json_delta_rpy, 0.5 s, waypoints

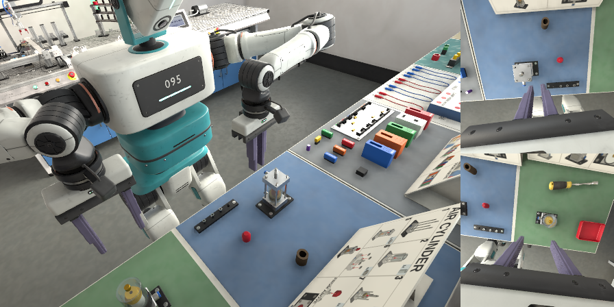R 304 -288 233, 0 0 -100, -8 -100 0, 71. L 342 93 186, 0 0 -100, -1 -100 0, 19. Base. Camera 696 -318 684, -57 51 -65, 71 70 -7

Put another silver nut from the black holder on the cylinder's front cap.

{"right": {"position": {"x": -0.1, "y": -0.2, "z": 0.2}, "rotation": {"roll": -0.1, "pitch": 0.0, "yaw": 0.8}}, "left": {"position": {"x": -29.0, "y": -45.5, "z": -1.7}, "rotation": {"roll": -0.2, "pitch": 0.2, "yaw": 54.0}}, "base": {"forward": 0.1, "left": 0.0, "turn_left": 0.0}}
